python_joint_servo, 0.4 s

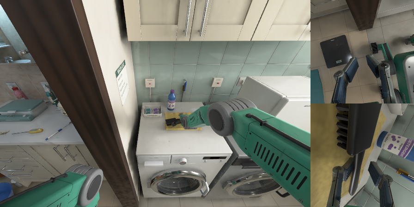R joints 86 -11 -7 50 12 19 -96, 780 -199 894, 82 3 -57, 56 11 82, 30. L joints 50 -8 -8 84 4 56 9, 201 279 574, 37 0 -93, 0 -100 0, 20. Torso joints 478. Base. Head 0 35. Camera 133 0 1498, 81 0 -58, 0 -100 0
right.servo_j([1.503, -0.187, -0.115, 0.879, 0.203, 0.336, -1.675])
right.gripper.move(0.030)
left.servo_j([0.869, -0.145, -0.146, 1.472, 0.069, 0.972, 0.160])
left.gripper.move(0.020)
torso.move(0.478)
base.move(0.000, 0.000, 0.000)
head.move(-0.002, 0.617)

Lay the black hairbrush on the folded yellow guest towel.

right.servo_j([1.517, -0.185, -0.107, 0.912, 0.191, 0.356, -1.669])
base.move(0.000, 0.000, 0.001)
